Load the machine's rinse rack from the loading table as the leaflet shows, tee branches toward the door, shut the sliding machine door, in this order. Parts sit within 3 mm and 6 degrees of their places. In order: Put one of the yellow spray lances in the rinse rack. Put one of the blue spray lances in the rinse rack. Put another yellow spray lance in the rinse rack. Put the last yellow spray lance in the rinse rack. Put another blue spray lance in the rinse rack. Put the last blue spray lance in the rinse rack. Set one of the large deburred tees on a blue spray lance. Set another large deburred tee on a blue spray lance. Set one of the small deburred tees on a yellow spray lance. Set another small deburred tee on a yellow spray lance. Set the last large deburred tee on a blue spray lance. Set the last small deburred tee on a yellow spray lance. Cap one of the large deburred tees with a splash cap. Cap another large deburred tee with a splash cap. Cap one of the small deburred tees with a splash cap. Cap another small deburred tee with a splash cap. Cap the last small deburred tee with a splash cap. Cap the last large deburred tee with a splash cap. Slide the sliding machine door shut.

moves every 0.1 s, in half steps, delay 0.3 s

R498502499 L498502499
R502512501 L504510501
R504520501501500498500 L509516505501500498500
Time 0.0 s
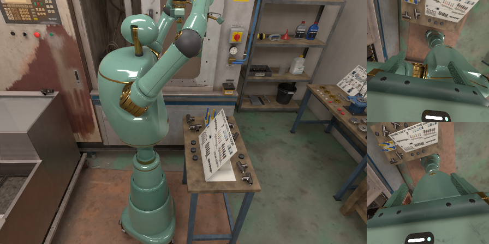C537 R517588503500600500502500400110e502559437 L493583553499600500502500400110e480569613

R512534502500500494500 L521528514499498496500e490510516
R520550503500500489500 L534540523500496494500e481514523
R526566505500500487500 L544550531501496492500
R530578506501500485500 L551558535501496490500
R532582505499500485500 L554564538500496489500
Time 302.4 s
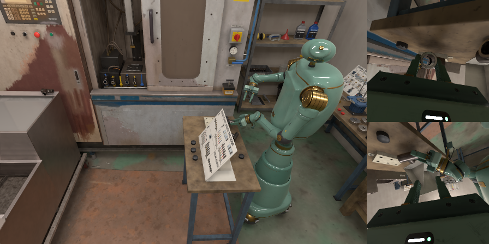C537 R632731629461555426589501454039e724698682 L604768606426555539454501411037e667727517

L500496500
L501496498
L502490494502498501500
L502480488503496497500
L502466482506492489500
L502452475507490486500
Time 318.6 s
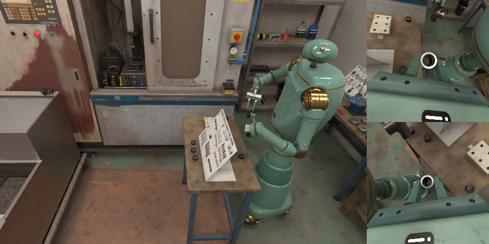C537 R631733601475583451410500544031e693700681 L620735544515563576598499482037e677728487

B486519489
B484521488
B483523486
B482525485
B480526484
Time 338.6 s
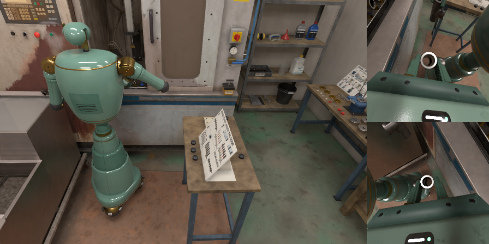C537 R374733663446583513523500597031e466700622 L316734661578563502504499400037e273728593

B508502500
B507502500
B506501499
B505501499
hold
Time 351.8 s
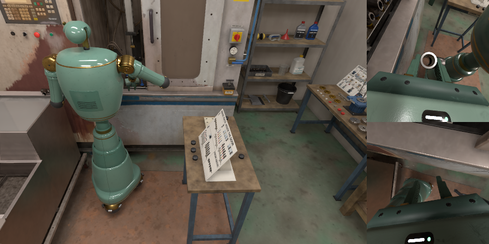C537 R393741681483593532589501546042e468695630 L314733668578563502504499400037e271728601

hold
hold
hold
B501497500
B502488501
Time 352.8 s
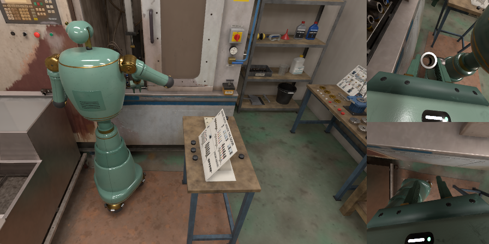C537 R406745679488594532593499537042e476693627 L320733669578563503504499400037e276728602

B509454504
B507461503
B505470502
B504481501
hold
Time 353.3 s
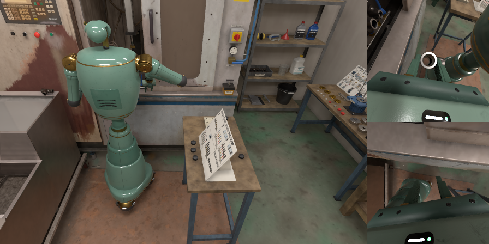C537 R431745685487594532592500538042e499693633 L344733675578563504506499400037e300728606

hold
hold
hold
hold
hold
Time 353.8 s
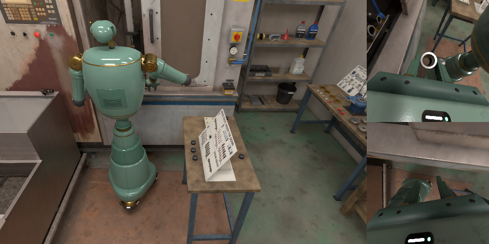C537 R436745687487594532592499539042e508693636 L350733676578563504506499400037e308728608

hold
hold
hold
hold
R500502500 L505496504500500500500
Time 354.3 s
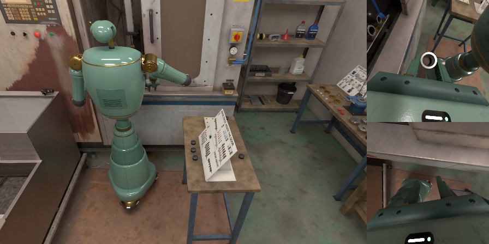C537 R436745687487594532592499539042e508693636 L350733676578563504506499400037e308728608

L512492508
L524488517499500502500
L537482522500500506500
L545476529500500506500e513500552
L552474531500500506500
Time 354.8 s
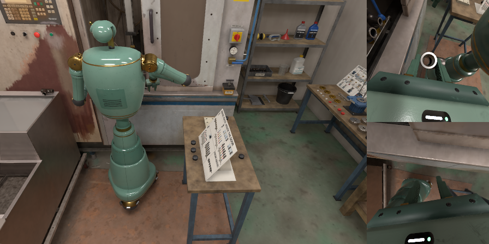C537 R436745687487594532592499539042e508693636 L352732677577564504506499400037e308728609

L556474535500500506500
L555474537499500508500e523490566
L553472536500500506500
R501506498 L553470536502498507500
L550470537502498507500
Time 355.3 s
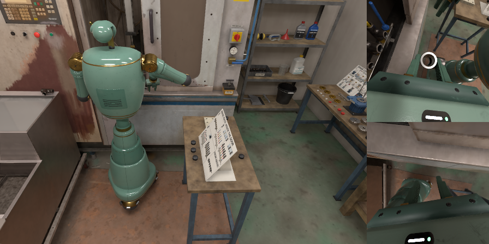C537 R436745687487594532592499539042e508693636 L365725686572569503506499400037e311727624

L548470538499500508500e529476568
L547474540499500508500
L546478544500500506500
L542484549500500506500
L538488554500500506500
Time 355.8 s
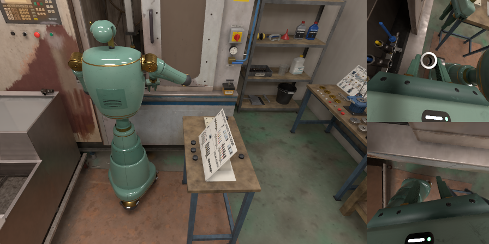C537 R437745687487594532592499539042e508693636 L379716696566575503506499400037e318722642

L535490557502498507500e547466547
L533490561502498507500
L532490560500500506500
L531490562500500506500
L530494564500498506500
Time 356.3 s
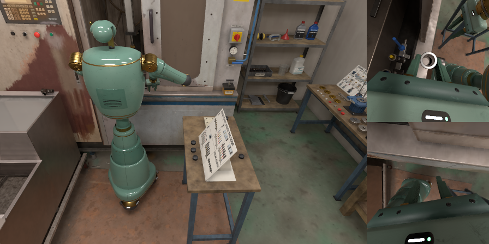C537 R437745687487594532592499539042e508693636 L390712711560580503506500400037e328713657

L530496564501498504500
L526502564501500503500e520444539
L524504564
L521506561502498501500
L517508553
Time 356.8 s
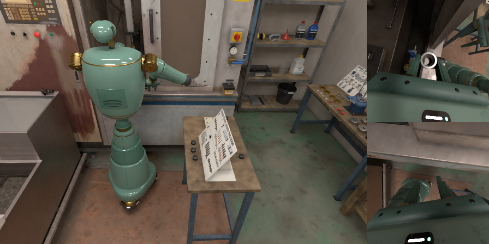C537 R437745687487594532592499539042e508693636 L399710728555583503506499400037e339700669

L513508536
L505506521
L501502509
hold
hold
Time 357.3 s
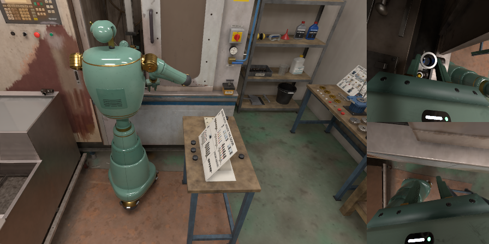C537 R437745687487594532592500539042e508693636 L404711742554584503507500400037e344685677

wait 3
L498504499
L498508499
hold
L499504497
hold
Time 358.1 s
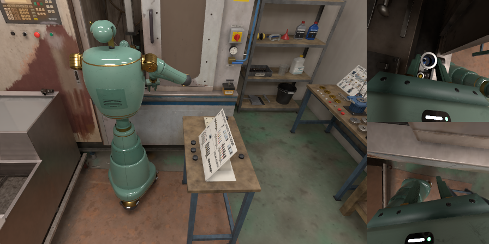C537 R437745687487594532592500539042e508693636 L404711742554584504507500400037e344684677

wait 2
L501504498
L503506499
L504510501500502500500
L506510502
L504512501
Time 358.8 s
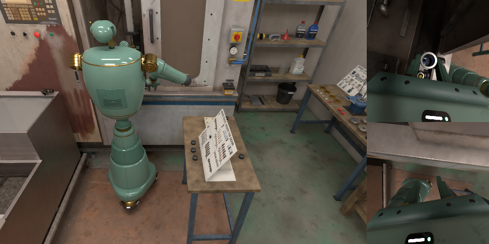C537 R437745687487594532592500539042e508693636 L403712742554584504507500400037e344684677

L500512500
L500514500
L501514498
L499514497
L498514499
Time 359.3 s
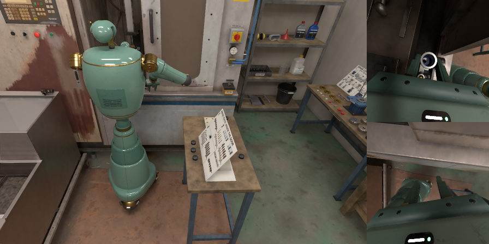C537 R437745687487594532592500539042e508693636 L405714743554584503506500400037e345683677

L498514499
L499514497
L499514497
L499514497
L499514497
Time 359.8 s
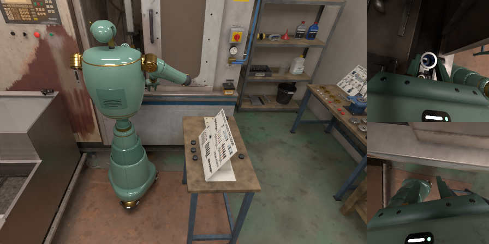C537 R437745687487594532592500539042e508693636 L405718743554584503506500400037e345684677

L498514499
L498514499
L501514498
L501514498
L501512498
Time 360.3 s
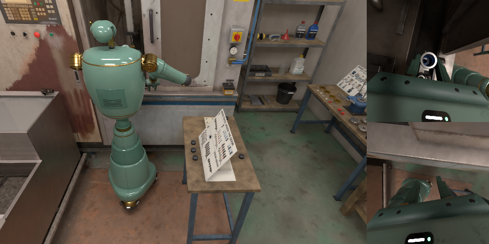C537 R437745687487594532592500539042e508693636 L405721743554584503506500400037e345685676

L498512499
L498512499
L498512499
L499514497
L499514497
